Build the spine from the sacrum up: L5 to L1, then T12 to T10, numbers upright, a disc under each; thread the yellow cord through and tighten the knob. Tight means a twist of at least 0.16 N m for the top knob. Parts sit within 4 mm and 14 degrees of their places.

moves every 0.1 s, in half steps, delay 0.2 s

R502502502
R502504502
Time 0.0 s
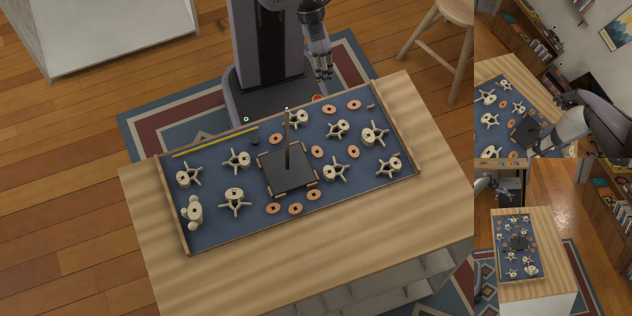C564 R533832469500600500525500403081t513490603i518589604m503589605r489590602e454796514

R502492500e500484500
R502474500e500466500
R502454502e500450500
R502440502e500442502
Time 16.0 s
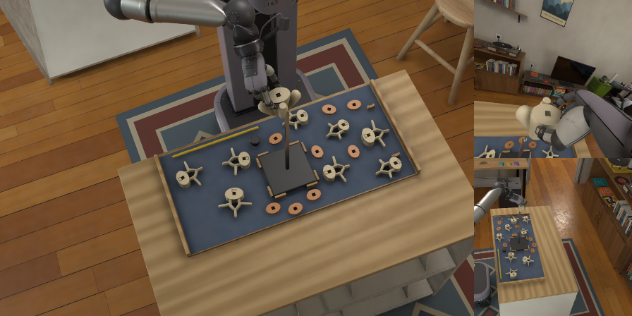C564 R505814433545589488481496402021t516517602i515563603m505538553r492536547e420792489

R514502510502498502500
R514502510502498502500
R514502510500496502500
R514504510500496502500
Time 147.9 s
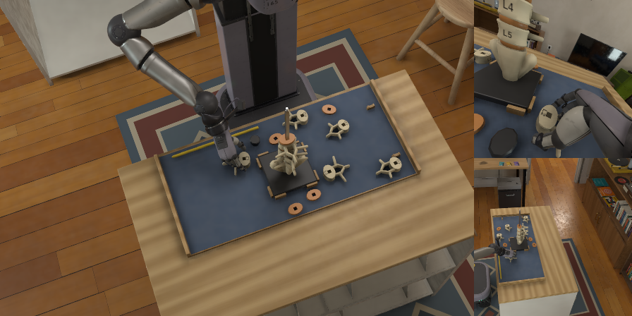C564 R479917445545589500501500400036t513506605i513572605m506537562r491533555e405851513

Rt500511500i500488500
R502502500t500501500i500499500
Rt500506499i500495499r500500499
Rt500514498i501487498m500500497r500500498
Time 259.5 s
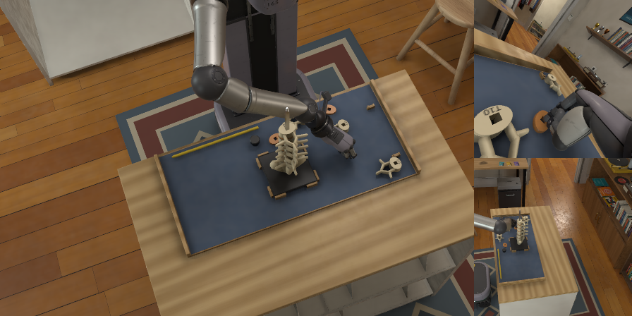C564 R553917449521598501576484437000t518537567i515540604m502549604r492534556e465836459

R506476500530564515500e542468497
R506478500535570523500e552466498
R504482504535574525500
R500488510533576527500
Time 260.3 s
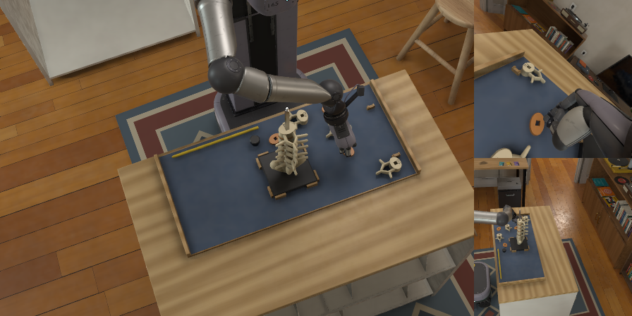C564 R554909449512598518521515403000t518537567i515540604m502549604r492534556e477828459

R479500525469578479500e524528507
R481502525463576471500e520534507
R487508524463572469500
R491516518467566469500
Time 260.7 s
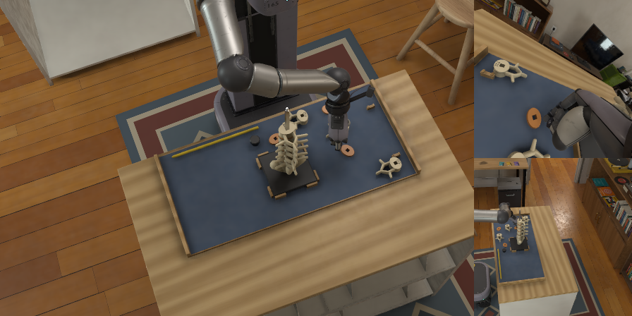C564 R551908452519598505478509403000t518537567i515540604m502549604r492534556e482829459

R498522510475556475500
R500524504483548479500
R502520502490534486500
R502516500496522492500
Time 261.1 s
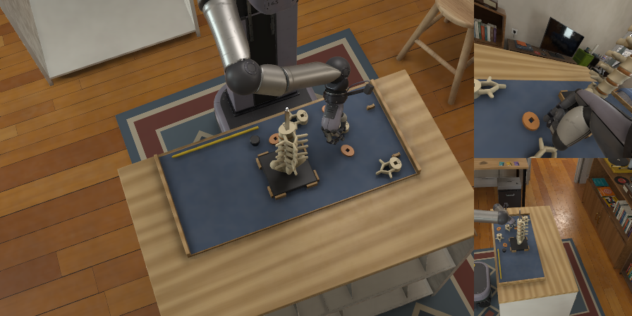C564 R549908454532592478444499417000t518537567i515540604m502549604r492534556e486836461

R502512500498512496500
hold
hold
R502506502
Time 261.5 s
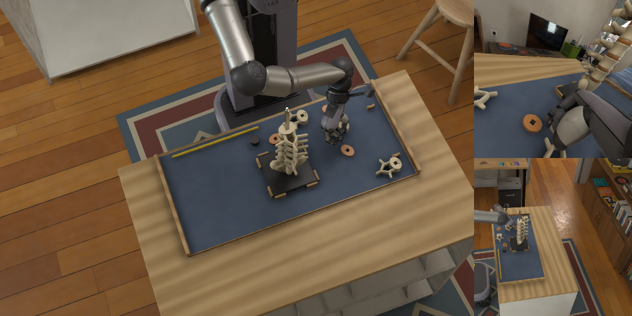C564 R550910453533589469432500427000t518537567i515540604m502549604r492534556e489840463

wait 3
Rt500500504i499506501m501498498
Rt499496520i498520504m502491490
Rt497479534i497537502m503487476
Rt496459532i499543499m503490468
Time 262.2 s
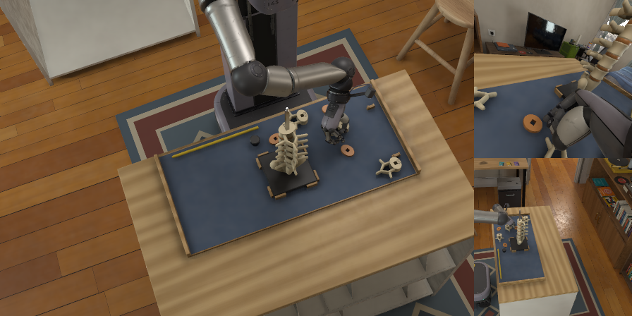C564 R550910453533589469431500428000t518537568i514540605m502549603r492534556e489840463

Rt496456518i500533496m501497471
Ri501519496m500501483
Rt499486498m500500492
Rm500500497
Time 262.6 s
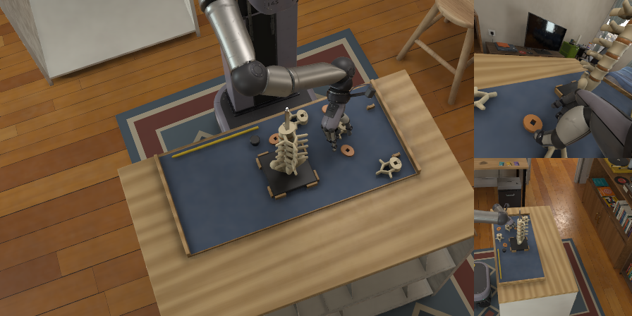C564 R550910453533589469431500427042t513504605i512581606m505536570r492534556e489840463

Rt500499500i500499500
R504516498t500508500i499492501
R510528494500502500500t501514495i500489496
R514540490t500515490i500485489
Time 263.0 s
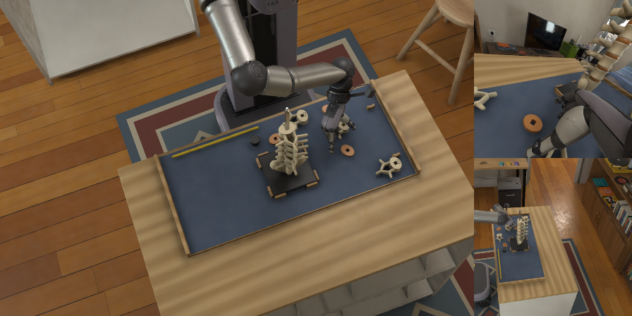C564 R550910453533589469431500428059t513490603i513588604m505537562r492534556e489840463

R516546489t500512487i500488487
R518550489500502500500t500510491i500490491
R518550489t500504498i500498500r500500499
R518546491t500511498i501490499m500500498r500500498
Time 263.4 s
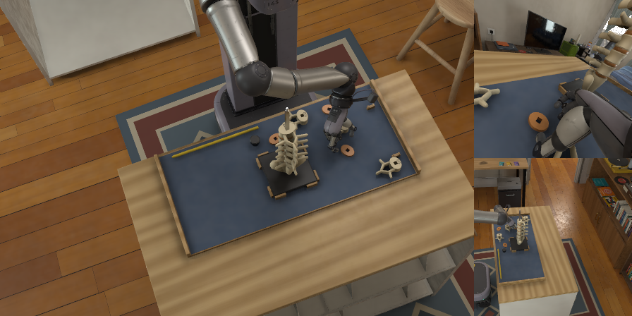C564 R552915452533589469430500428033t513508594i513569593m505537562r492534556e491842464

R514540490t500502499i500499499m501500500r499500500
R512532492t501509496i501495497m500500499r500500499
R506524496t500497499i500503499m500500501r500500501
R504516498
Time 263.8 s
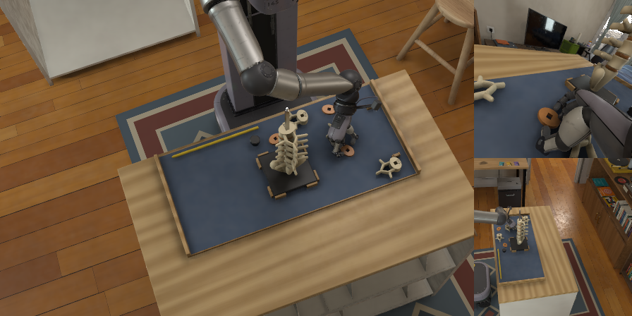C564 R555921450533589468430500429022t513516591i513563592m505537562r491534555e494846466

hold
hold
Rt500496501i500502501
Ri499503501
hold
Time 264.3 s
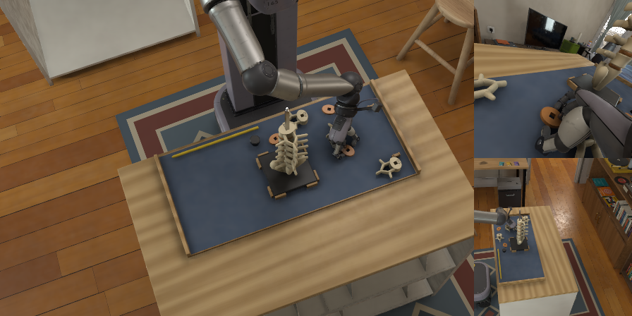C564 R555922449533589468430500429023t514515590i514564591m505537562r492534556e495847467

Ri499501501
Rt501507500i501493501
Rt500507499i501495499
Rt500513496i502487495m500500498r500500498
Rt501520492i503480490m500500497
Rt502520492i504481490r500500497
Rt502521492i504480491m500500497
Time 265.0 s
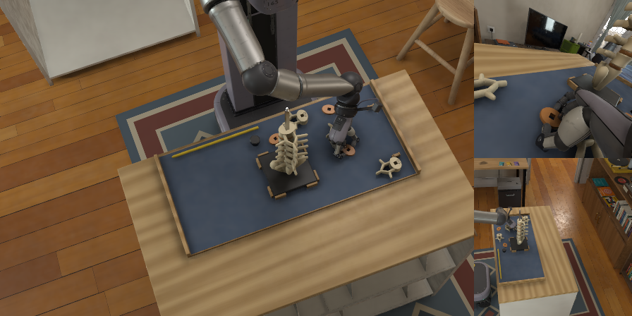C564 R555922450533589468430500428016t515520590i514559590m505537562r492534555e495847467

Rt502522490r500500498
R500510498m500500497r500500498
R500506498i504479489r500500498
R500500496
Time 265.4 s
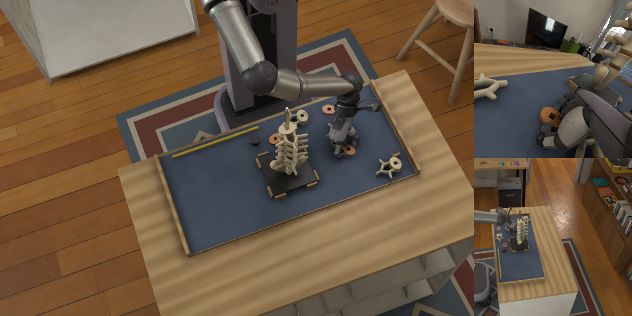C564 R555922450533589468430500428015t515521590i514559590m505537558r492534552e495847467

R500480492m500500498r500500498
R498456488
R495422482t502518491i502483492m500500498r500501498e477456477
R489390472t501513494i500487495m500500498r500501498
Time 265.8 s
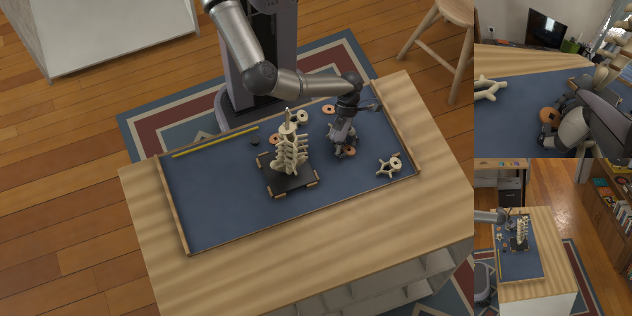C564 R555921449533589468430500429014t514521591i516558591m505537556r492534550e495846467

R485368460500494500500t501509496i499491497m500500498r500501498
R482356447500486502500m500501498
R478356441500476502500t502511495i501490496r500501499
R474362437500466500500t501510496i501491497e407408479
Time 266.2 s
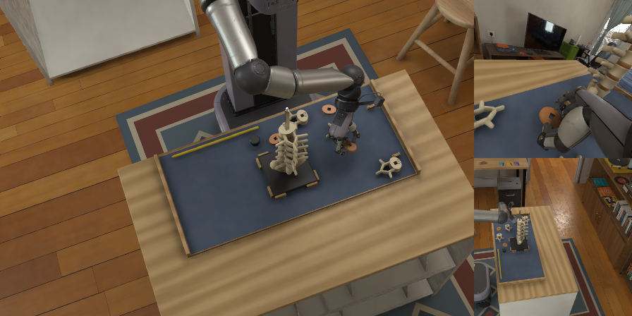C564 R554905445533589469430500428015t514521591i515558591m505537553r492535548e490837462

R468368437500458500500t501509496i501492497
R466368437500450500500
R462366439498446500500
R462362439498444500500
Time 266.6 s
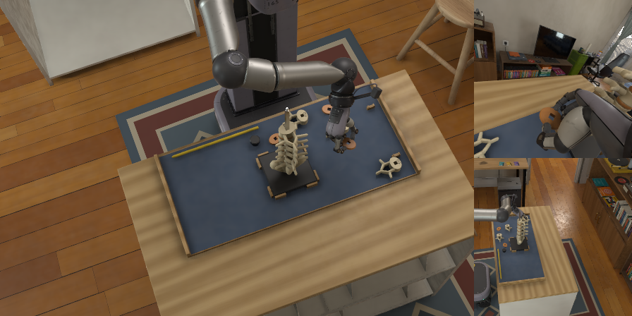C564 R550882435537589474443500418015t515520591i514558591m505538552r492536547e477822459

R460360445498442500500e387446524
R457360455500442500500e393456531
R449364472500440500500e397468535
R434366492498442500500e395472543
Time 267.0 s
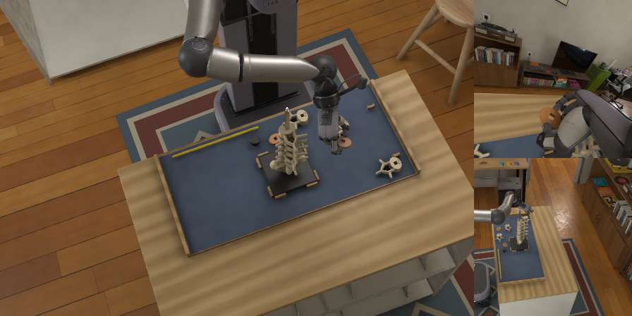C564 R544860425543589486470500405015t514520591i514558591m505538552r492536547e458810460

R412384511498444500500e386488550
R389408526498446500500e376506560
R375440534500450500500t501511496i502491497
R375468534500456500500t501513495i502488496
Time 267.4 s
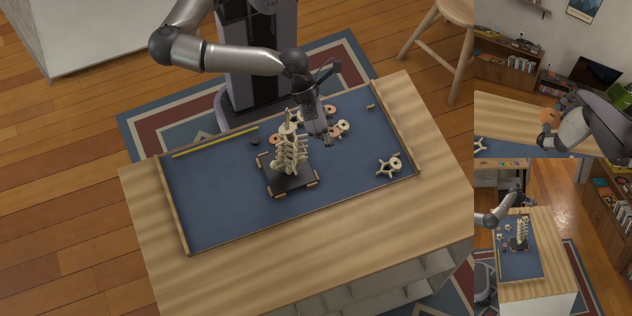C564 R535838422545589500501500400015t514520591i514558591m505538552r492536547e441805466

R391488534500466500500t501515493i502486494
R413502535500474500500t502517492i503484493
R443510530500482502500t502519491i503483492
R471510523t503521490i504481490
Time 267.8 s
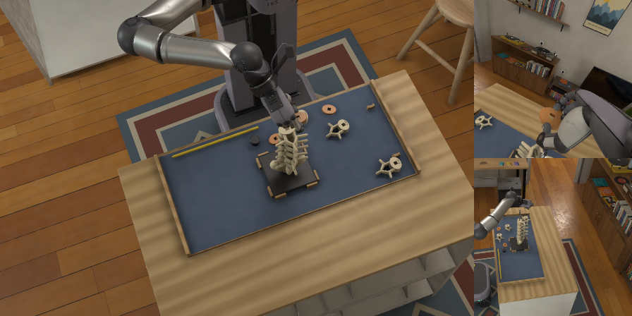C564 R515830428544589511525499403015t514520591i514558591m505538552r492536547e423810477

R491508516t502517492i502485493
Rt501512495i502490496m500500499r500501499
Rt501509496i501493498
Rm500501500
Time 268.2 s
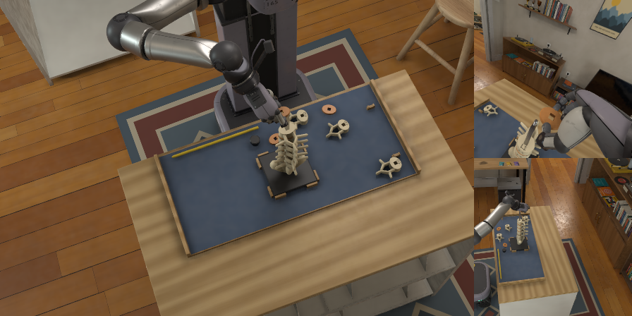C564 R508831432543589514533499405015t515520591i514558591m505538552r492536547e417813482

Rm500500501
hold
hold
hold
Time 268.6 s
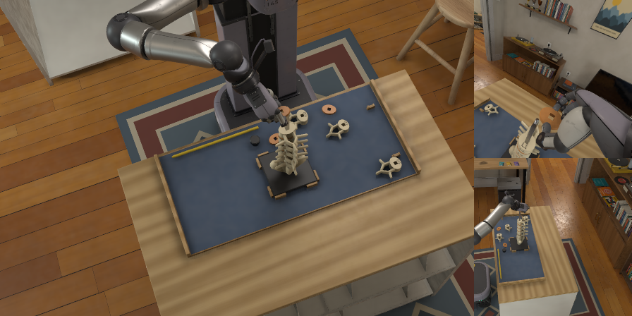C564 R508831432542589514533500406016t515520591i514558591m505538552r492537546e417813482

hold
R504498502
R504496502
hold
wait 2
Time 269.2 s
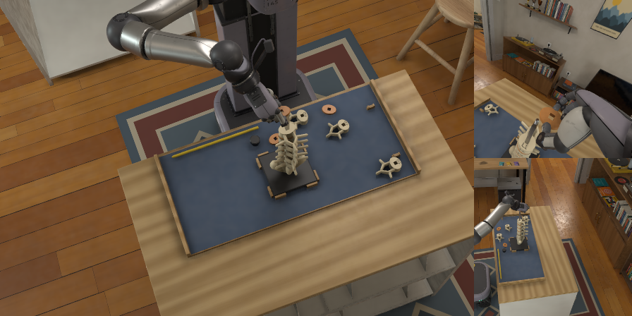C564 R508831432542589514533500405015t515520591i514558591m505538552r492537546e417813482

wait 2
R506502504504500500500
R508504508506500502500
R512504510508498502500
R512504512508498504500
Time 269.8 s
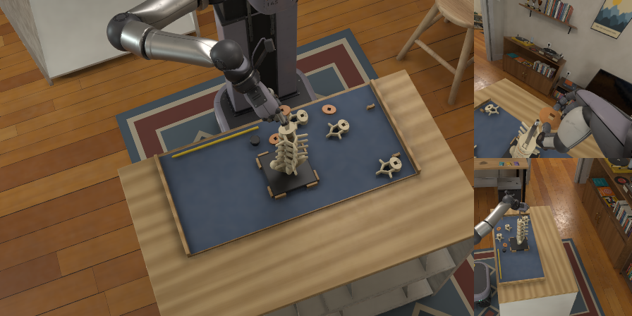C564 R508830432542589515533501405015t515520591i514558591m505538552r492537546e417812482

R512504510508498504500
R510504510508498504500
R510504512508498502500
R510504512508498502500
